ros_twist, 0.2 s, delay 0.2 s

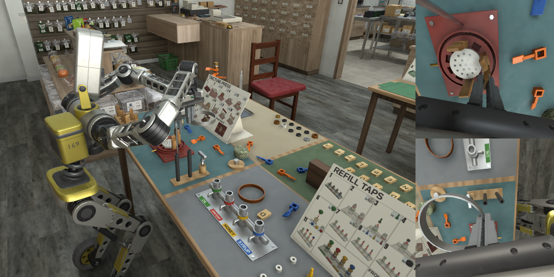R 318 -377 299, 0 0 -100, -100 4 0, 3. L 441 -108 107, 0 0 -100, 88 -47 0, 8. Base. Camera -343 -1265 817, 57 67 -48, 76 -65 0

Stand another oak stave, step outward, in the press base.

right_twist: {linear: {x: 0.000, y: 0.000, z: 0.000}, angular: {x: 0.00, y: 0.00, z: 0.00}}
right_gripper: {position: 0.000}
left_twist: {linear: {x: 0.000, y: 0.000, z: -0.013}, angular: {x: 0.00, y: 0.00, z: 0.00}}
left_gripper: {position: 0.000}
cmd_vel: {linear: {x: 0.000, y: 0.000}, angular: {z: 0.00}}
